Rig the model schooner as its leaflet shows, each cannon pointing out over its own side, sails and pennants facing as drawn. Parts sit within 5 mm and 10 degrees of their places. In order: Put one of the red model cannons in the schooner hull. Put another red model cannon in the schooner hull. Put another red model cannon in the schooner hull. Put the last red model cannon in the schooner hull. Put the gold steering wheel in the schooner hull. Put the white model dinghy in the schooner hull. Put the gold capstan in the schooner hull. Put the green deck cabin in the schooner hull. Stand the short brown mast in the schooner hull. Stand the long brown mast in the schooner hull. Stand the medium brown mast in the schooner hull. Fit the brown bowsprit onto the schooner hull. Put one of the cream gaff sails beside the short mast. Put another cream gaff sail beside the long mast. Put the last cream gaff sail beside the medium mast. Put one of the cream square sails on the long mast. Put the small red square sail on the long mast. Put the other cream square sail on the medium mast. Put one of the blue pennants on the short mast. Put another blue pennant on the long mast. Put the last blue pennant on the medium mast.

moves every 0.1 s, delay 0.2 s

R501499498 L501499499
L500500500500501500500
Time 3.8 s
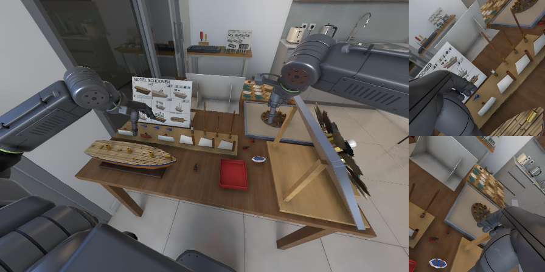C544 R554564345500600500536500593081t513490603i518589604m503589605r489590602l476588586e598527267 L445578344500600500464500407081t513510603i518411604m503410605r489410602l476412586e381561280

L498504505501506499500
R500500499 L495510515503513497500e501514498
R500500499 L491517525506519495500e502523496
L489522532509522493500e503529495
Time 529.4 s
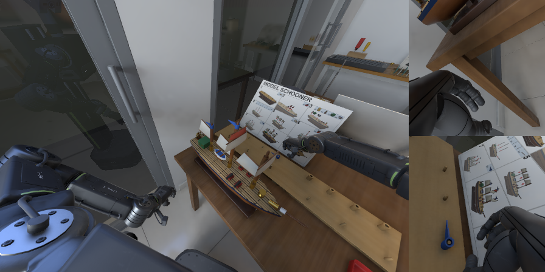C544 R600632356500600500498500600014t514521590i514558592m505536562r491534556l482533550e608560263 L460659311503600508464509407021t513477605i519443605m505444605r492466555l482468550e390572295

hold
hold
R499499500
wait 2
R499499499
hold
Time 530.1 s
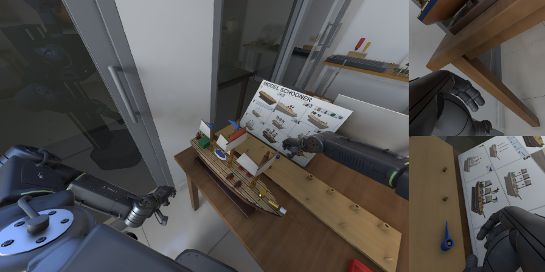C544 R600632356500600500498500600014t514521590i514558592m505536562r491534556l482533550e608560264 L460659311503600508464509407021t513477605i519443605m505444605r492466555l482468550e391572295

hold
R499500499
R494505498t500497500i500503499
R488510498501501501500
R484516498t500498500
R484520499
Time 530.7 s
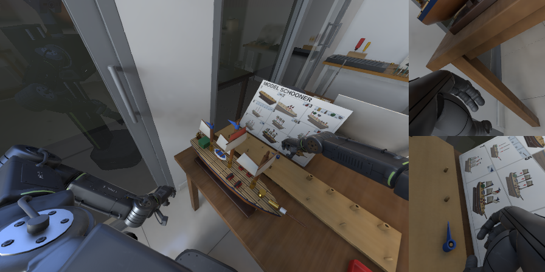C544 R599632356500600500498500600016t514519590i514560591m505536562r491534556l482533550e608560264 L460659311503600508464509407021t513477605i519443605m505444605r492466555l482468550e390572295

R488520499
R493518499
hold
R499505499
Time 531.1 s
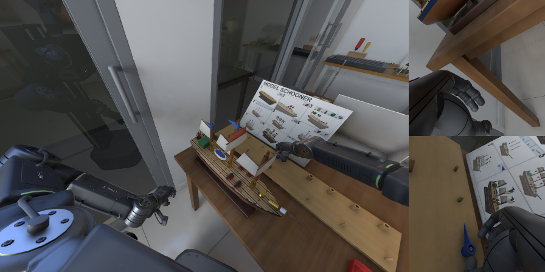C544 R594639356499600500499500600018t514518590i514561591m505536562r491534556l482533550e606563265 L460659311503600508464509407021t513477605i519443605m505444605r492466555l482468550e391572295

hold
hold
hold
Rt501505500i500496501
hold
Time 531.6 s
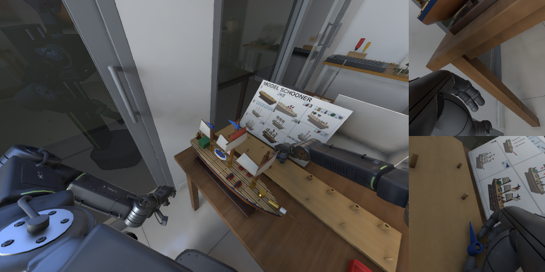C544 R593641356499600500499499600018t514518590i514561591m505536562r491534556l482533550e605564266 L460659311503600508464509407021t513477605i519443605m505444605r492466555l482468550e391572295

Ri500495500
Rt500502500i500495500
Ri501495500
Rt500502500i501495500
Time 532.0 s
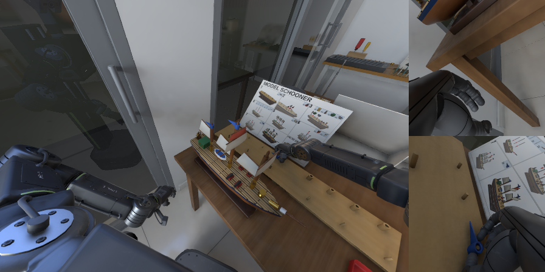C544 R593641356499600501499499600011t515523590i514556592m505536562r491534556l482533550e605565266 L460659311503600508464509407021t513477605i519443605m505444605r492466555l482468550e391572295

Rt500503500i501495500
Rt500503500i500495500
Rt500498500i500495500
Rt500499499i500499499
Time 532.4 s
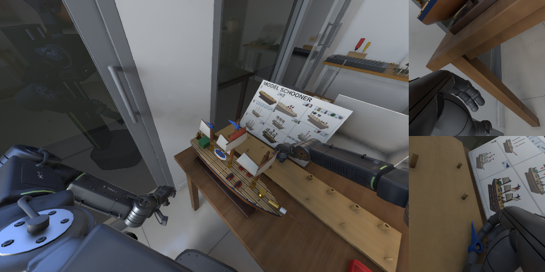C544 R593641356499600501499499600006t514525591i515550592m505536562r491534556l482533550e605564266 L460659311503600508464509407021t513477605i519443605m505444605r492466555l482468550e391572295

Rt500503498i500498498m500500499r500500499
R500500498t501506498i501497498m500500497r500500497l500500498
Rl501500498
Ri501496498m500500497
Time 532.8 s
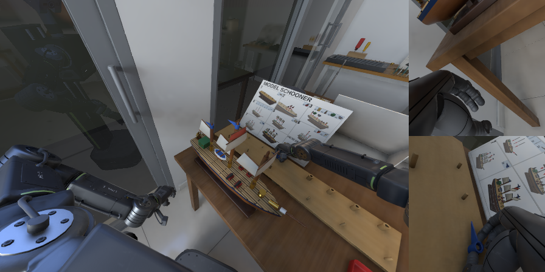C544 R593641356499600501499499600005t514525590i515548591m505536562r491534555l482533550e605564266 L460659311503600508464509407021t513477605i519443605m505444605r492466555l482468550e391572295

Rt500504499m500500497r500500498l501500498
Rr500500498
Rm500500497r500500498l500500498
hold
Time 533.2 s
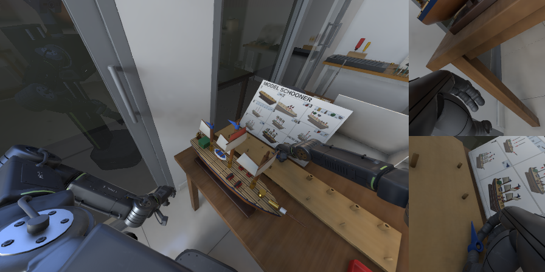C544 R593641356499600501499499600004t515526590i516548591m505536557r492534552l482533547e605565266 L460659311503600508464509407021t513477605i519443605m505444605r492466555l482468550e391572295

R500497499r500501498l500500498
R500489499m500501499l500501498
R499478499e503485500
R497463497
R494452494r500501499
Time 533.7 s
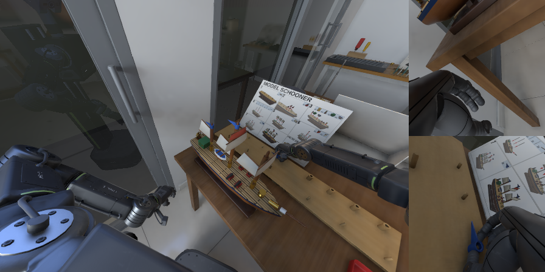C544 R593640356499600500499500600004t515526590i516548591m505537555r492534550l482534544e606564266 L460659311503600508464509407021t513477605i519443605m505444605r492466555l482468550e391572295

R487443488
R480439482
R474439475e512461481
R471441470
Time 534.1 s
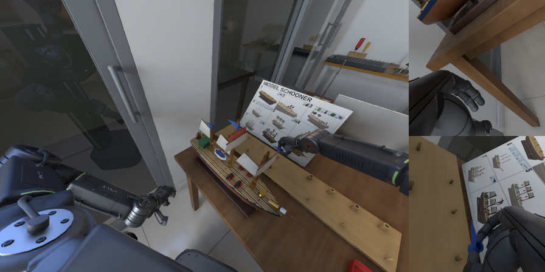C544 R591626354499600501499499600004t515526590i516548591m505537554r492535549l482534544e609555263 L460659311503600508464509407021t513477605i519443605m505444605r492466555l482468550e390572295

R468444466
R465447465
R463448464
R463448464e501471484
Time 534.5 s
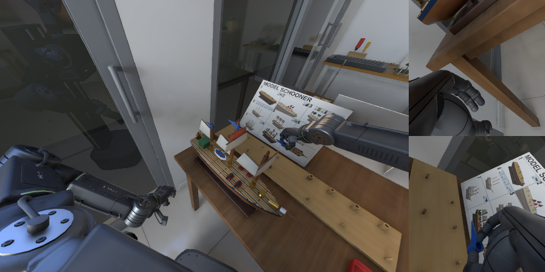C544 R582606346500600502499498600004t515526590i516548591m505537554r492535548l482534544e613542255 L460659311503600508464509407021t513477605i519443605m505444605r492466555l482468550e391572295

R465449463e499471485
R466450462e497471486
R465452461
R462455460
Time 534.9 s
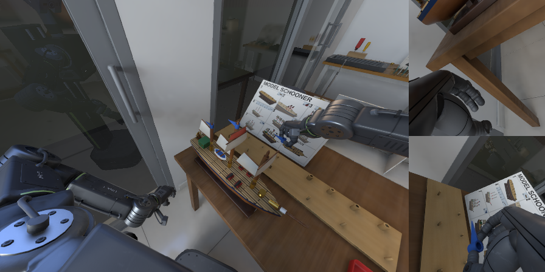C544 R570588334499600502499498600004t515526590i516548591m505537554r492535548l482534544e615532249 L460658311503600508464509407021t513477605i519443605m505444605r492466555l482468550e390572295

R460457459499499500500
R459461459
R463471462e489475495
R469483468
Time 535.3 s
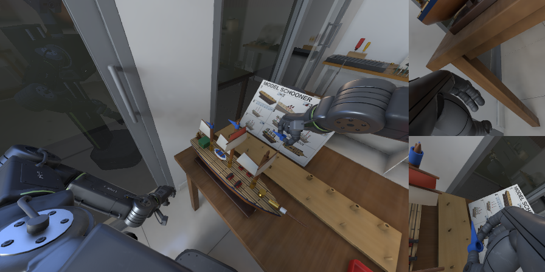C544 R557572321499600502499498600004t515526590i516548591m505537554r492535548l482534544e613523245 L460658311503600508464509407021t513477605i519443605m505444605r492466555l482468550e390572295

R477496476
R485505484498500500500
R492506491
Ri500496499
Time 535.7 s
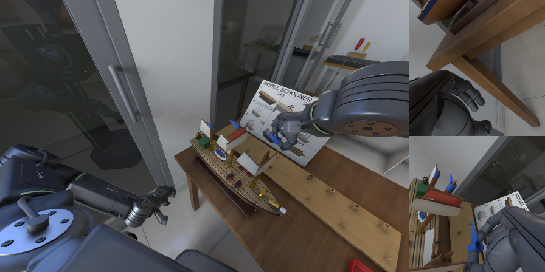C544 R546565310500600501499499600004t515526590i516548591m505537554r492535548l482534544e610516244 L460658311503600508464509407021t513477605i519443605m505444605r492466555l482468550e391572295

Rt501502499i500497499m500500501l500500501
Rr500500501
Rm500500502r500500502l500499502
R500500499
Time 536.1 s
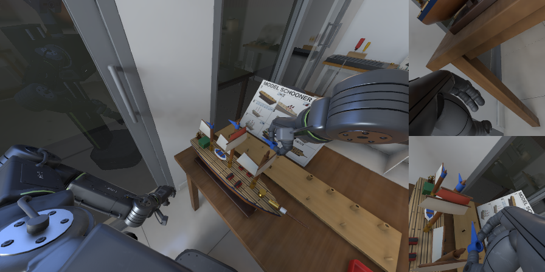C544 R544567308500600500499500600004t515526590i515548592m505537555r492535548l482534544e609516245 L460659311503600508464509407021t513477605i519443605m505444605r492466555l482468550e391572295

hold
R500501499501499500500
R500501499501498500500
R500501499500497500500
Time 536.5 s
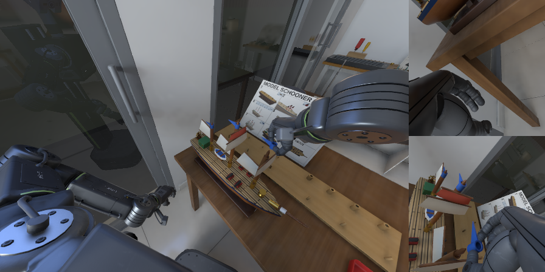C544 R544567308500600500499500600004t515526590i515548592m505537556r492535550l482534546e609516245 L460658311503600508464509407021t513477605i519443605m505444605r492466555l482468550e391572295

hold
R499500500500498500500
R499501500501498499500
R499501499501497499500
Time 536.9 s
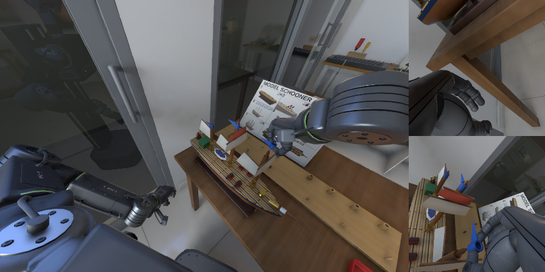C544 R544567308500600500496500600004t515526590i515548592m505537556r492535550l482534546e610516245 L460658311503600508464509407021t513477605i519443605m505444605r492466555l482468550e391572295

R500501499
R500500499500498500500
R500500499500498500500
R500501499500497500500t499502499
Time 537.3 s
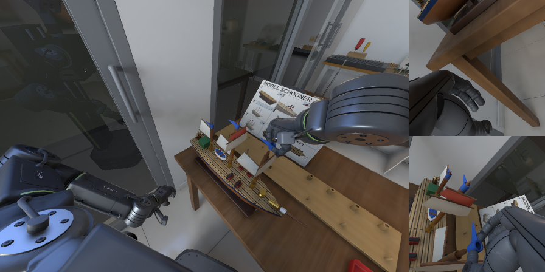C544 R544568308501600501493499600004t515526590i515548592m505537556r492535550l482534546e610517245 L460658311503600508464509407021t513477605i519443605m505444605r492466555l482468550e391572295

R500501500
R500501500500498500500
R500501500500498499500
R499501499501497499500
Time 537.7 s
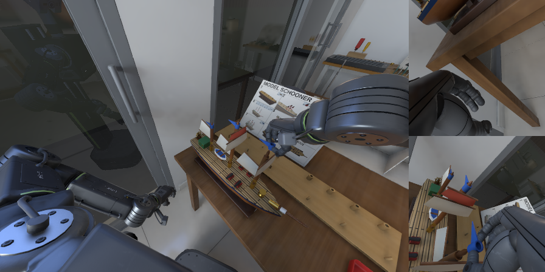C544 R544568309501600500490500600004t515526590i515548592m505537556r492535550l482534546e610517245 L460658311503600508464509407021t513477605i519443605m505444605r492466555l482468550e391572295

hold
R499501499500498500500
R500502499500498500500
R500504499
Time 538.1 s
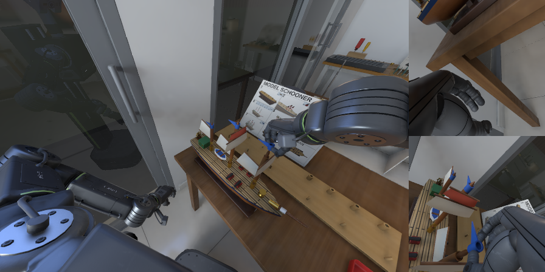C544 R543569309502600501487499599004t514526590i515548592m505537556r492535550l482534546e610518245 L460658311503600508464509407021t513477605i519443605m505444605r492466555l482468550e391572295

R500505499
R500506498
R500506498
R500506498
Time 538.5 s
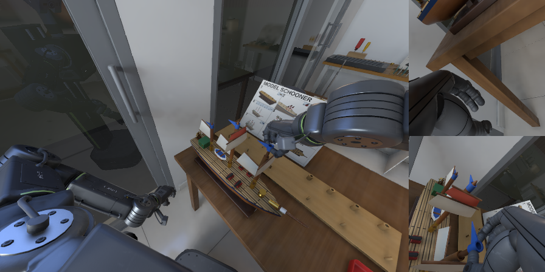C544 R543570309502600501486499599004t514526590i515548592m505537556r492535550l482534546e610519246 L460658311503600508464509407021t513477605i519443605m505444605r492466555l482468550e391572295

R500506499
R500506499
R500507498
R501506498
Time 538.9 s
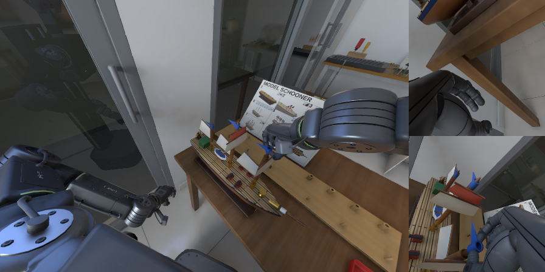C544 R543572309502600501486499599004t514526590i515548592m505537556r492535550l482534546e611520246 L460658311503600508464509407021t513477605i519443605m505444605r492466555l482468550e391572295

R501506498
R500506499
R500506499
R500506499
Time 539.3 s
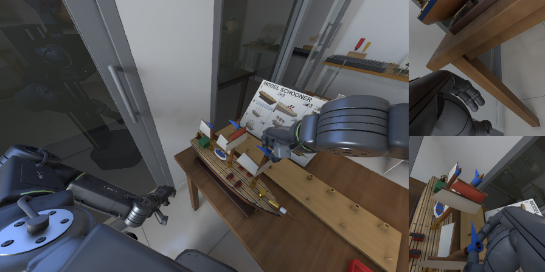C544 R543574309502600501486499599004t514526590i515548592m505537556r492535550l482534546e611521247 L460658311503600508464509407021t513477605i519443605m505444605r492466555l482468550e391572295

R501504499
hold
hold
hold
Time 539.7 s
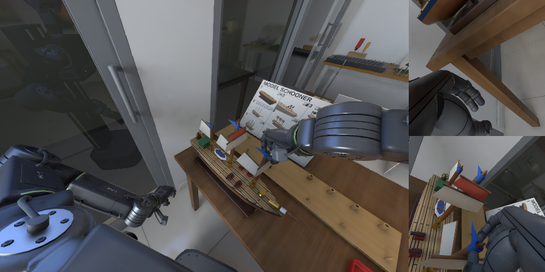C544 R543577309502600501486499599004t514526590i515548592m505537556r492535550l482534546e611522247 L460658311503600508464509407021t513477605i519443605m505444605r492466555l482468550e391572295

R500500499
hold
R500501499
Re499498500
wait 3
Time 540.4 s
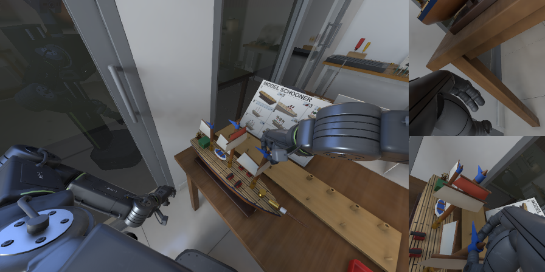C544 R543577309502600501486499599004t514526590i515548592m505537556r492535550l482534546e611522248 L460658311503600508464509407021t513477605i519443605m505444605r492466555l482468550e391572295

Rt500501500
Ri500499500
Rt500499500i500501500
hold
Rt500498500i500502500
Rt500497500i500503500
Rt499494500i499508500m500500501r500500501l500500501
Rm500499503r500499502
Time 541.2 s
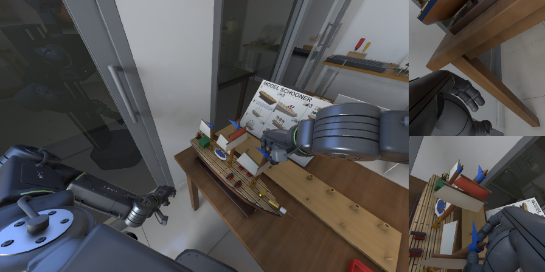C544 R543577309502600501486499599007t514525590i515550592m505537557r492535550l482534546e611521247 L460659311503600508464509407021t513477605i519443605m505444605r492466555l482468550e391572295

Rt500499500i499505500m500499504r500498503l500500501
Rm500500504r500499503l500500501
Rl500500501
Rr500500502l500500501
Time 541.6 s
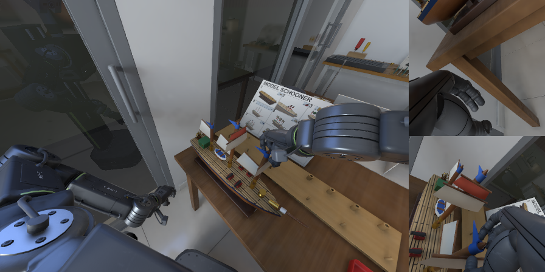C544 R543577309502600501486499599015t514519590i514557592m505537559r492534552l482533547e611521247 L460658311503600508464509407021t513477605i519443605m505444605r492466555l482468550e391572295

R501498498m500500501l501499503
R500490498
R500478498l501500501
R500464498
R500452498
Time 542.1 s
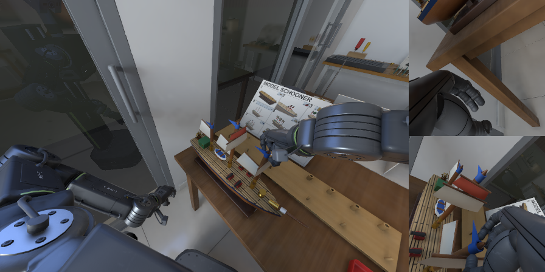C544 R543576309502600501486499599014t514521590i514558592m505537562r492534555l482533550e611521247 L460659311503600508464509407021t513477605i519443605m505444605r492466555l482468550e391572295

R500442499e493479487
R501437499e491477487
R501435499e489477488
R501438499e486473486
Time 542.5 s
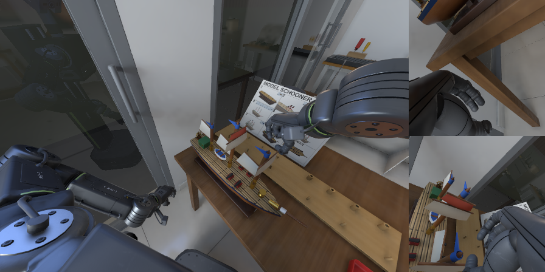C544 R543562309502600501486499599014t514521590i514558592m505537562r492534555l482533550e610516244 L460658311503600508464509407021t513477605i519443605m505444605r492466555l482468550e391572295

R500448499e485472485
R500460499e485475486
R500475499e490484491
hold
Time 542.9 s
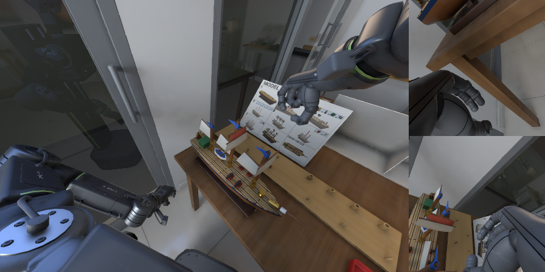C544 R544543309502600501486499599014t514521590i514558592m505537562r492534555l482533550e606507239 L460658311503600508464509407021t513477605i519443605m505444605r492466555l482468550e391571295

hold
hold
hold
hold
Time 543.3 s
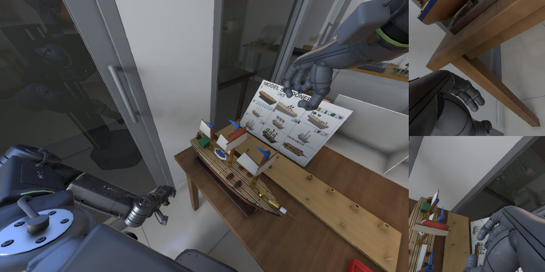C544 R543535309502600501486499599014t514521590i514558592m505537562r492534555l482533550e603503236 L461659311503600508464509407021t513477605i519443605m505444605r492466555l482468550e391572295

hold
hold
hold
hold
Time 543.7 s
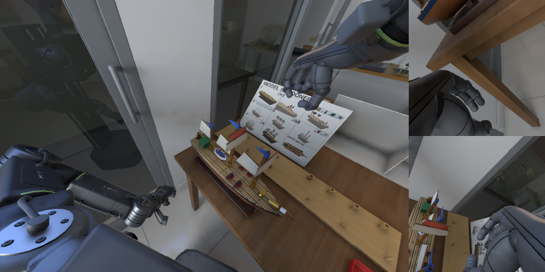C544 R543535309502600501486499599014t514521590i514558592m505537562r492534555l482533550e603503236 L460659311503600508464509407021t513477605i519443605m505444605r492466555l482468550e391572295

hold
hold
hold
hold
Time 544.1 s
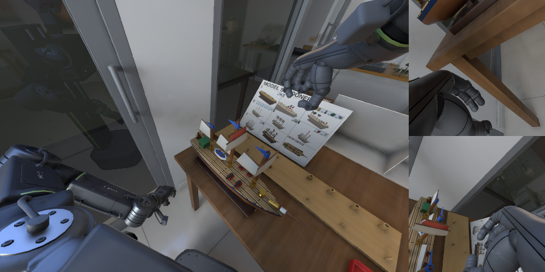C544 R543535309502600501486499599014t514521590i514558592m505537562r492534555l482533550e603503236 L460659311503600508464509407021t513477605i519443605m505444605r492466555l482468550e391572295

done
